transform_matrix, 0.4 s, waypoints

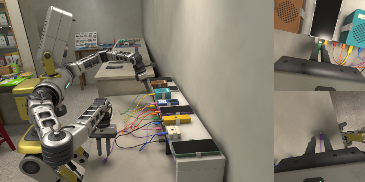R 286 -270 50, -5 -25 -97, -98 18 0, 26. L 549 175 154, 31 -1 -95, -5 -100 0, 11. Base. Camera 393 -988 610, 7 93 -37, 99 -10 -6
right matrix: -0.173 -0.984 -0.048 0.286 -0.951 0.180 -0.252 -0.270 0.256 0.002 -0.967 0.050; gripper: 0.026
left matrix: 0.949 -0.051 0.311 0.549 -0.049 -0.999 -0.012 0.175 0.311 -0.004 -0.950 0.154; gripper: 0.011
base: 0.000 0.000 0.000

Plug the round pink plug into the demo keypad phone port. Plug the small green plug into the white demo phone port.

right matrix: -0.173 -0.984 -0.047 0.286 -0.951 0.179 -0.252 -0.269 0.256 0.001 -0.967 0.050
left matrix: 0.951 -0.060 0.303 0.554 -0.059 -0.998 -0.012 0.175 0.304 -0.006 -0.953 0.155; gripper: 0.000
